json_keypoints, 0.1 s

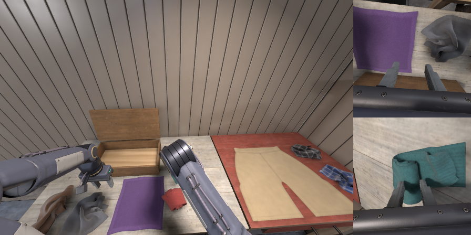R 543 -85 52, 16 -47 -87, -27 83 -49, 30. L 368 310 221, 0 -1 -100, 0 100 -1, 51. Base. Camera 61 -5 796, 83 -6 -56, -8 -100 0
{"right": {"points": [524.2, -28.6, 156.1, 549.6, -105.6, 64.1, 536.1, -63.9, 39.3]}, "left": {"points": [367.7, 311.2, 341.1, 368.2, 345.8, 220.9, 368.0, 274.8, 221.4]}, "base": [0.0, 0.0, 0.000]}

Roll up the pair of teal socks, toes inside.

{"right": {"points": [530.3, -44.2, 175.5, 551.5, -109.8, 73.3, 535.2, -59.7, 53.3]}, "left": {"points": [367.7, 311.1, 341.1, 368.3, 345.8, 220.9, 368.0, 274.8, 221.4]}, "base": [0.0, -0.1, 0.000]}
